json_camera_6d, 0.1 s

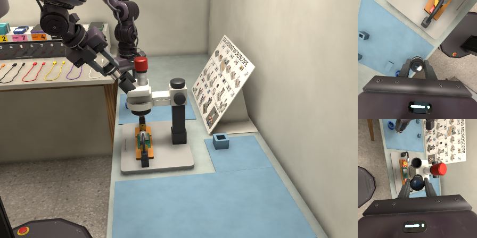R -207 -153 973, 51 48 72, 81 -54 -21, 35. L -191 -131 1288, 1 87 49, -79 30 -53, 35. Base. Camera 655, -1 -87 -49
{"right": {"position": [-0.207, -0.153, 0.973], "rotation": [-0.292, -0.691, 0.661, 0.811, -0.545, -0.212], "gripper": 0.035}, "left": {"position": [-0.191, -0.131, 1.288], "rotation": [0.612, 0.383, -0.692, -0.791, 0.302, -0.532], "gripper": 0.035}, "base": [0.000, 0.000, 0.000]}

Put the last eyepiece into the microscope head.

{"right": {"position": [-0.204, -0.149, 0.975], "rotation": [-0.292, -0.692, 0.660, 0.812, -0.545, -0.211], "gripper": 0.018}, "left": {"position": [-0.191, -0.131, 1.288], "rotation": [0.612, 0.383, -0.692, -0.791, 0.303, -0.531], "gripper": 0.018}, "base": [0.000, 0.000, 0.000]}
